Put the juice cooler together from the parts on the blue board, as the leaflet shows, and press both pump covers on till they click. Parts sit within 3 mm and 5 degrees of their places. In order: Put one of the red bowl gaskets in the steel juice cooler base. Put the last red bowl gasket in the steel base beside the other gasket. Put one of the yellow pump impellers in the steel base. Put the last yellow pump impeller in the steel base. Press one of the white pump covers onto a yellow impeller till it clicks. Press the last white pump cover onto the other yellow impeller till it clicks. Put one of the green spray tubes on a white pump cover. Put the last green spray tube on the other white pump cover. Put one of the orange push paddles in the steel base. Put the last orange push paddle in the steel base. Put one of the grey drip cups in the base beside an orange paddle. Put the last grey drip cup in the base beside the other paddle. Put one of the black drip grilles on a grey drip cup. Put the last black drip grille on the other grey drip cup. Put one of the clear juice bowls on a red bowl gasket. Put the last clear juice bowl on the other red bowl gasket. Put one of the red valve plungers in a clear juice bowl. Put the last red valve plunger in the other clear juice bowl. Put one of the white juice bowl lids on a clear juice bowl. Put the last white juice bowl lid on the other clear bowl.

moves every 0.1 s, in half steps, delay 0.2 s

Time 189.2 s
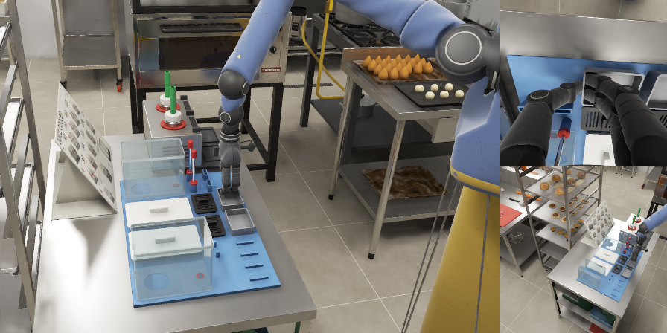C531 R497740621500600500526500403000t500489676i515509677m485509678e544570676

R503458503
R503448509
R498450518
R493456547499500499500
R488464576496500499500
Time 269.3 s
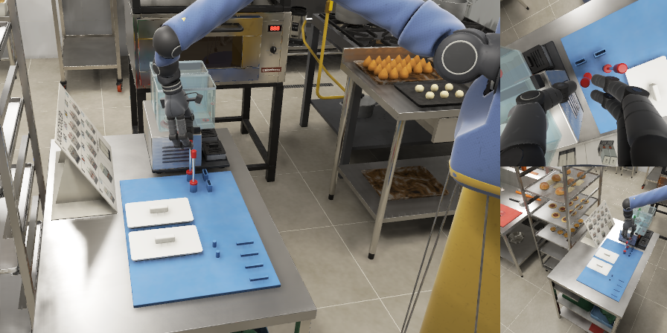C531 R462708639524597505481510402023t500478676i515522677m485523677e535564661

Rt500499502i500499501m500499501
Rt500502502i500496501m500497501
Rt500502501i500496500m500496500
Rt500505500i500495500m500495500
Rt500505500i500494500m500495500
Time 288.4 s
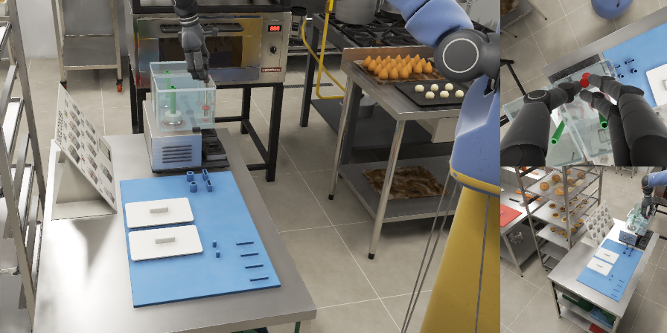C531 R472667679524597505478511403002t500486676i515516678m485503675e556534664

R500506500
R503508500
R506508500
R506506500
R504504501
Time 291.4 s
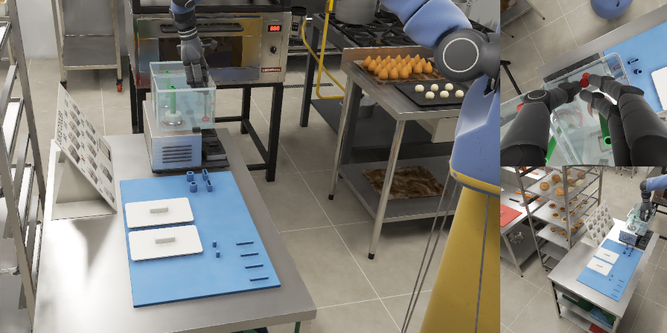C531 R471678679526597504479510403002t500486676i515516678m485503675e552541666

Rt500498500i500502500m500502500
Rt500497500i500503500m500504500
Ri500503499m500504500
Ri500502500
Ri500499500m500509502
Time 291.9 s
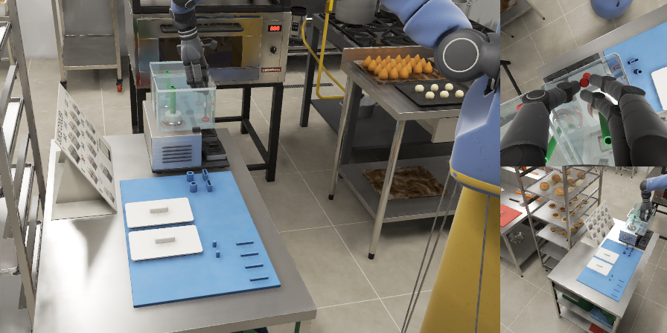C531 R471678679526597504479510403007t500482676i515519678m485506675e552541666

Rt500499500m500509502
R504482501m500508502
R504462501m500505501
R504446499m500503501
R503442494t500499500m500503501
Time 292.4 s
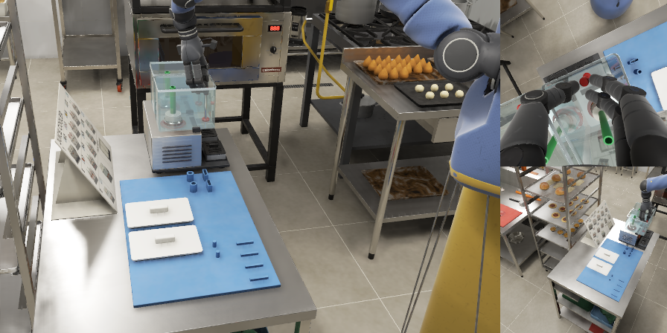C531 R471676679526597504479510403014t500481676i515519678m485516677e553538666

R500446475497494503500
R493454448496486507500t500497500i500502500m500503500
R488464422497482508500
R485476408497482508500i500503500m500502500
R482498399496484507500t500498500i500503500m500503500
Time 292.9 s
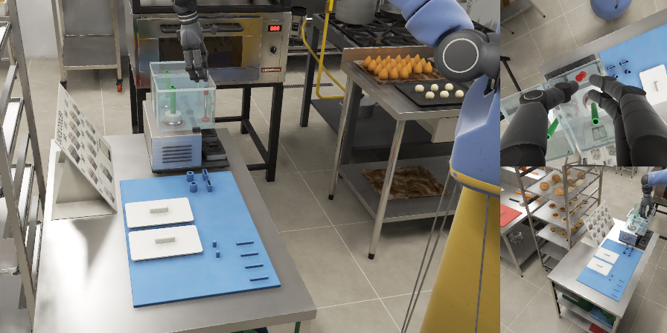C531 R470663671522598504485507401018t500479676i515519678m485519678e557530663

R479516399496486507500t500498500i500503500
R481538407496486507500t500497500i500503500m500503500
R481552412496486507500
R482560419496488507500t500497500i500503500m500503500
R485564422496488507500
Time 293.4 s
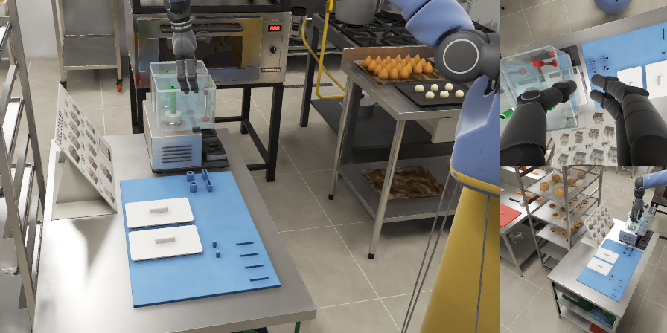C531 R463667645515599505499505400025t500475677i515523678m485523678e552534660

R485566422496488507500t500497500i500503500m500503500
R484568424496488507500
R484570426496490507500t500498500m500502500e452562483
R484568426496490507500
R482566425497490508500
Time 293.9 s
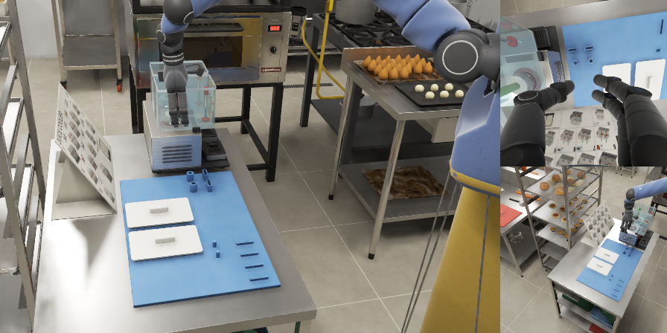C531 R457686624509600503511502401033t500472677i515527678m485527678e541548658

R482566425499492507500
R482566425497492506500
R482566425496490507500
R484570429496488507500
R485570436497490508500e462586476
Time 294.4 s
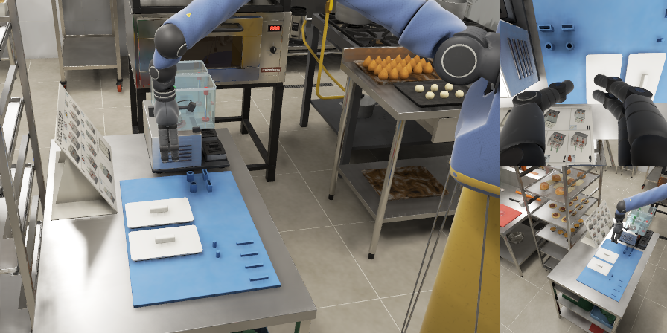C531 R451705603504600502519501402034t500471677i515527678m485528678e529566652

R488570450499492507500
R493564465e475598494
R497558477e483608508
R501548490e489578503
R504534501e493548499
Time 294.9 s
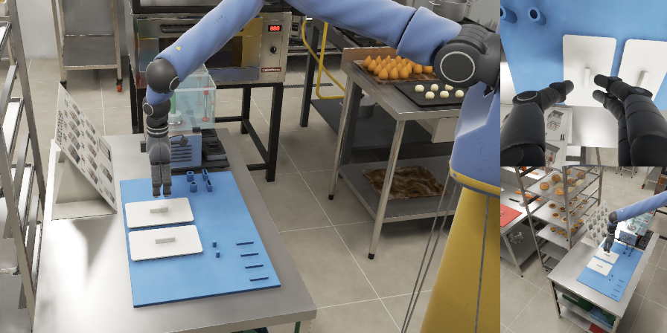C531 R446725589501600501526501403034t500471677i515527678m485528678e522588649

R506512503e496526499
Re497512497
hold
hold
R504508501t500501500
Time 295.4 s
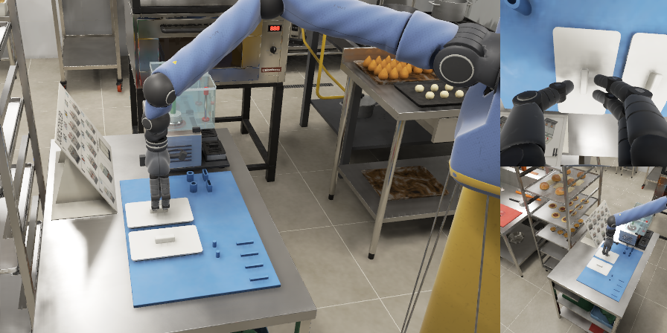C531 R446731588500600501526501403034t500471677i515527678m485528678e522592649

R504520501499500501500t500505499i500496499m500496499
R506524503t500503500i500497500m500496500
R506516503t500505499i500496499m500496499
Rt500511496i500491497m500491497
Rt500502500i500498500m500498500
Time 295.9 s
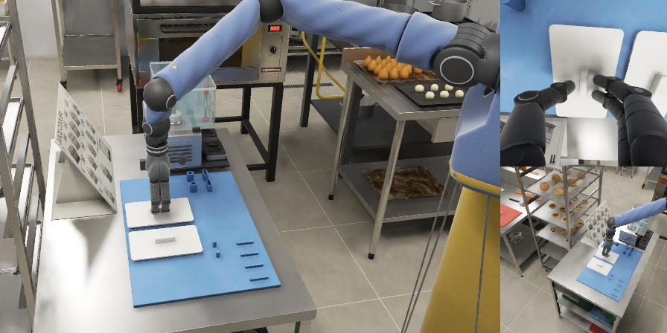C531 R446736588500600500526500403028t500474676i515525678m485525678e521597649

Rt500505498i500496499m500495499
Rt500498503i500500502m500500502
Rt500501502i500498501m500498501
Ri500498501m500498501
Rt500504500i500496500m500496500
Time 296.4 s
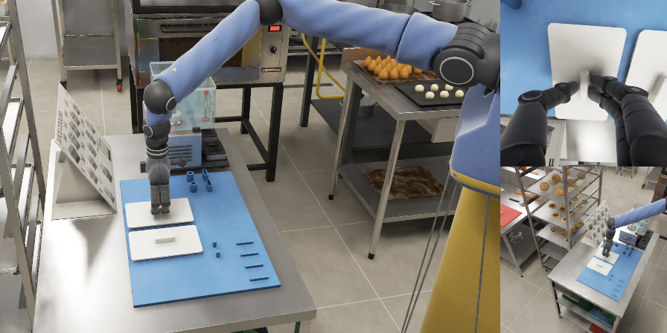C531 R446737588500600500526500403017t500480676i515519678m485519678e521598649

Rt500505500i500496500m500496500
Rt500501500i500501500m500500501
Rt500507497i500495498m500495498
Rt500514494i500489496m500489496
Rt500518491i500485494m500485493
Rm500486494
Rt500518492i500486495m500485494
hold
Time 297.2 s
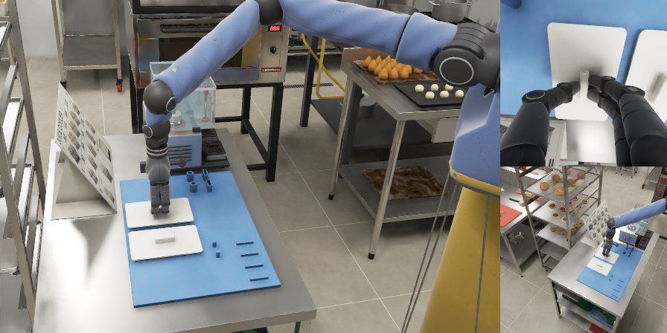C531 R446737588500600500526500403010t500483676i515516677m485516677e521598649

hold
hold
hold
R508492506
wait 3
R506472503e499480493
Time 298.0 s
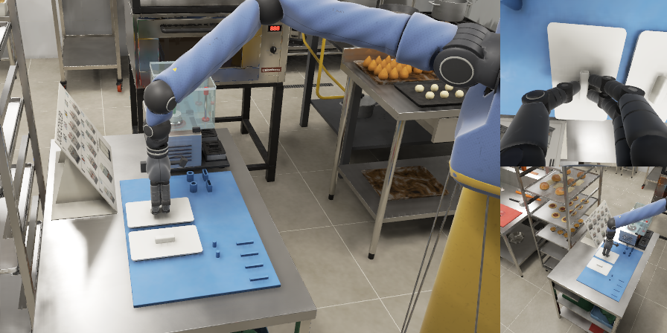C531 R446737588500600500526500403010t500484676i515516678m485516678e521597650

R506450503e499442482
R506424506e504418482
R507410513e511422492
R504398521e517430503
R504400530e521434507
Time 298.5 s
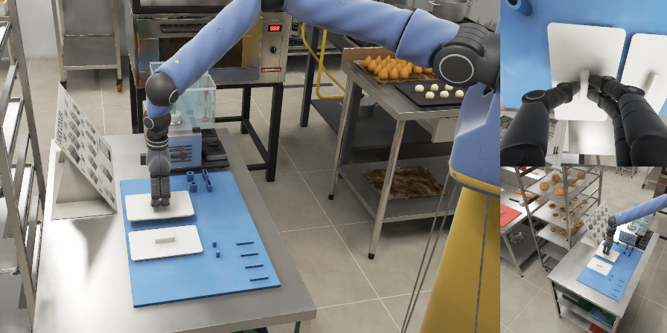C531 R446726589499600500526500403010t500484676i515516678m485516678e523580647

R504402538499500499500e525436511
R502402548e528436512
R502402557e530438510
R504404561e531442512
R502408565e531448512
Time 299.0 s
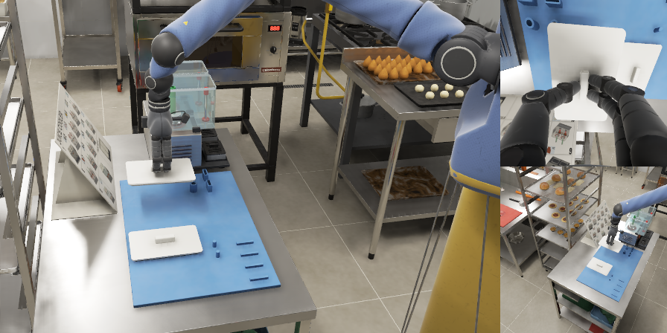C531 R447700599499600499526499403010t500484676i515516678m485516678e533558652

R500412571e530452510
R498416575
R495418578
R494422579
R491424582
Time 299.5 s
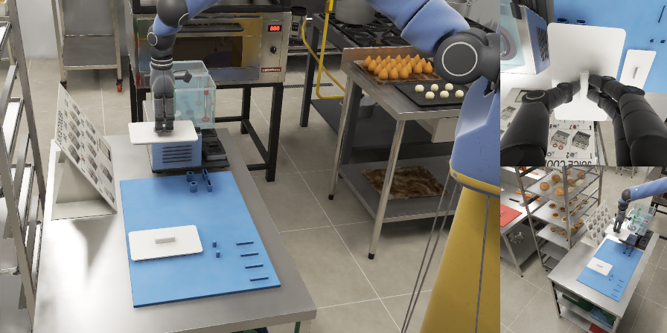C531 R446677617499600499526499403010t500484676i515516678m485516678e544542657

R488430585
R485434588
R482442590
R481450595
R482458599
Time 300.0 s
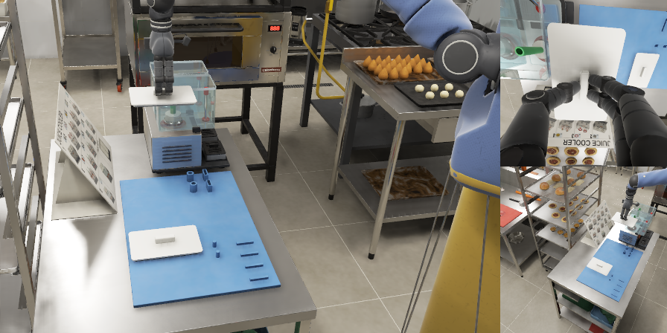C531 R443659640500600499526499403010t500484676i515516678m485516678e551533658

R484466603
R488476605
R492484606
R499492607500498500500
R505498608i500485494
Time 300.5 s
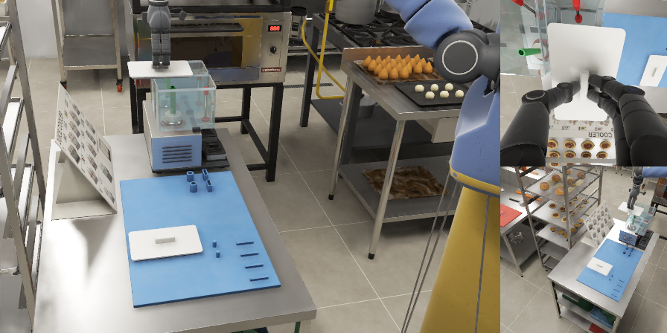C531 R438651668500600499526499403010t500484676i515516678m485516678e551534659

R508504608
R513510608
R519518593
R525524574
R529526547
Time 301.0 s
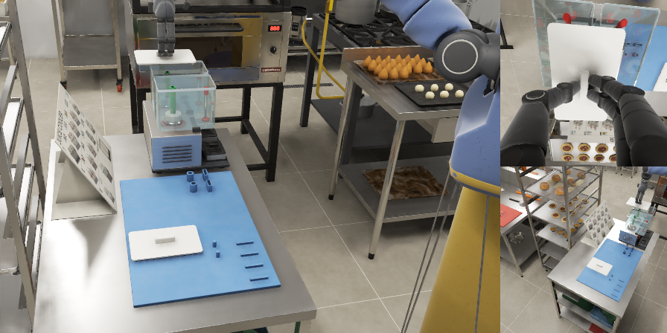C531 R439653697500600498527498404010t500484676i515516678m485516678e550540664

R528526520
R518516504
hold
R504496499
R503496497501500499500
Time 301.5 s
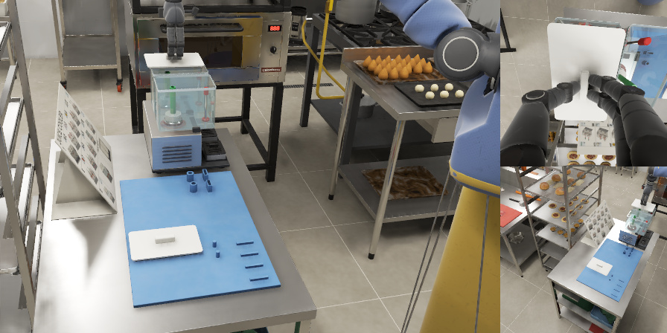C531 R445659706500600498527498404010t500484676i515516678m485516678e554542669

hold
hold
hold
hold
R504496499
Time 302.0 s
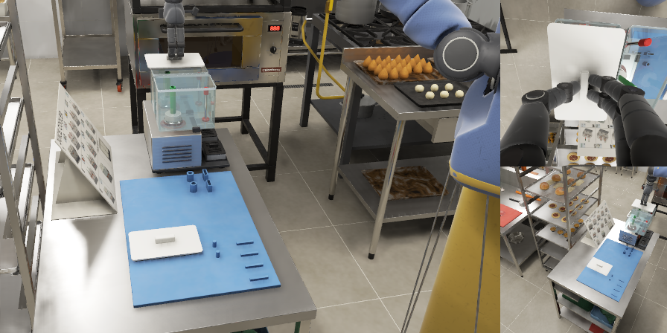C531 R445659706501600499527499404010t500484676i515516678m485516678e553542669

R501498496
hold
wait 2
R504496499
R507498499
R508498500
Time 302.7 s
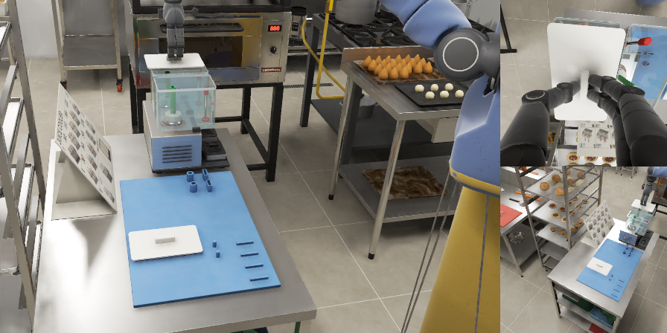C531 R444660705501600499527499404010t500484676i515516678m485516678e553542669

R510500501
R510500501
R510500501499500499500
R510500501
R510500501
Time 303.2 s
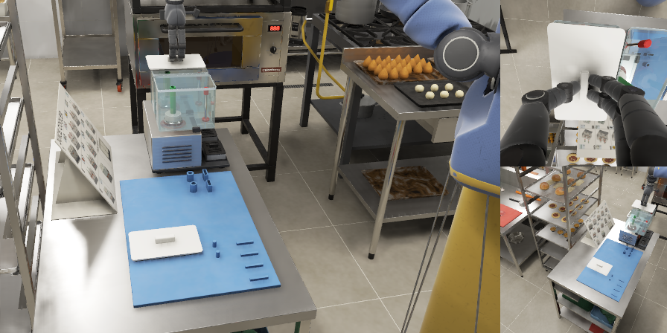C531 R446661706501600499527499404010t500484676i515516678m485516678e554542670

R510500501499502501500
R510500501
R510500501499500499500
R508500500t500517493
R504502499
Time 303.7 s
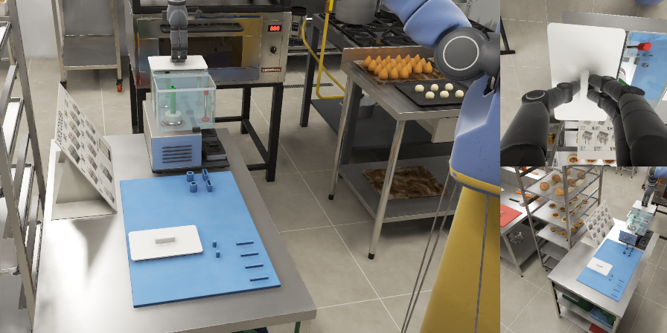C531 R448662706501600497526497403010t500484676i515516678m485516678e555542671

R503502500
R503502500
R504500499
R504500499
R504502499
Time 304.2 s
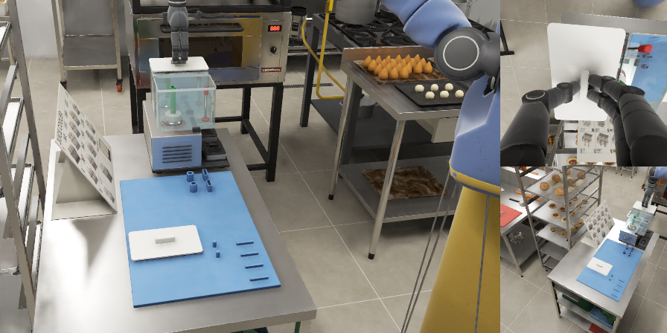C531 R448663707502600497526497403010t500483676i515516678m485516678e555543672

R504504499
R503506500
R501504499
R503502497
R504496499
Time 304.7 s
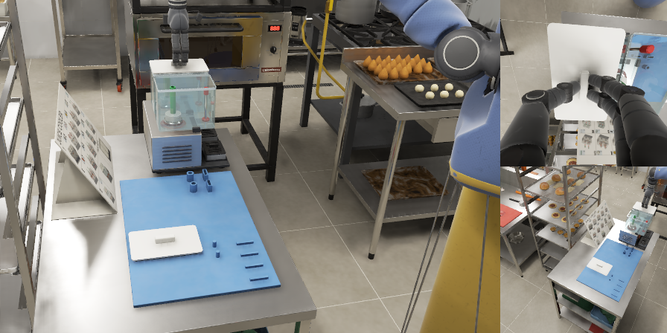C531 R448665707502600497526497403010t500483676i515516678m485516678e555544672

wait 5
Rt500513495i500488495m500489496
Rt500504499i500496499m500496499
R503498497t500499500i500501500m500501500
Rt500498500i500502500m500502500
Rt500497500i500503500m500503500
Rt500496500i500504500m500504500
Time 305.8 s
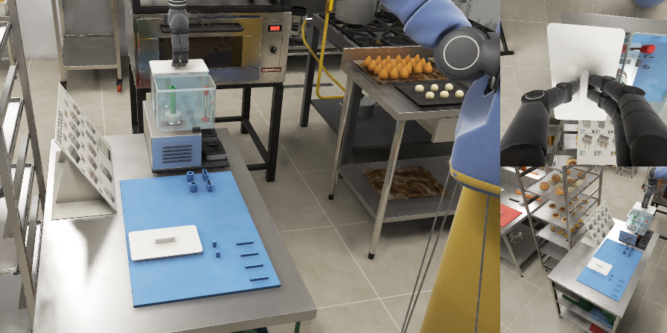C531 R448665707502600497526497403014t500481676i515518678m485518678e555544672

Rt500493500i500506500m500506500
Ri500505500m500506500
Ri500504500m500504500
hold
R503492500
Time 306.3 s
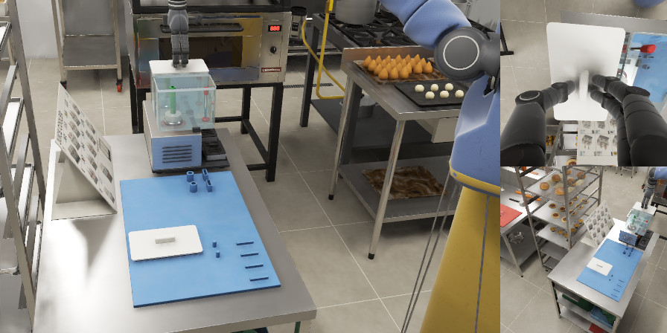C531 R448665707502600497526497403028t500474677i515524678m485525678e555544672

R503476500
R504456496
R504444482
R506442463
R509456432
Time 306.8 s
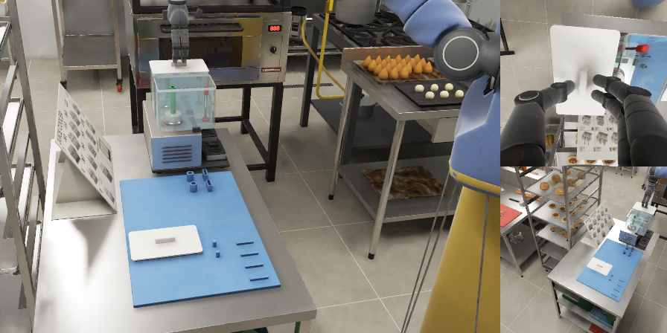C531 R448658705501600497526497403030t500473677i515525678m485525678e556539670

R511472408
R509490395500500500500
R511500394t500499500i500501500m500501500
R512510393500500500500
R509514395
